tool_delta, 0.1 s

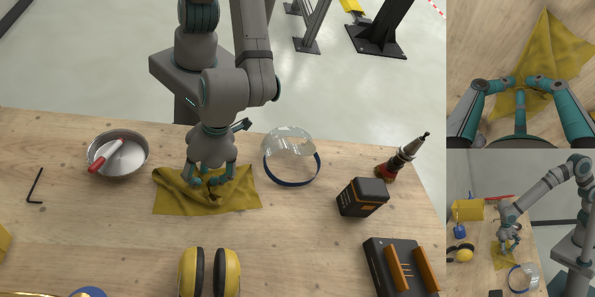R 50 635 409, 0 100 -3, 14 -2 -99, 26, tips 0 -23 178, 20 11 178, -20 11 178. Camera 654, 12 78 62, 99 -15 0

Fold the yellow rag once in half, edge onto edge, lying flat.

R499503502500500500514t500492501i506504501m492505501
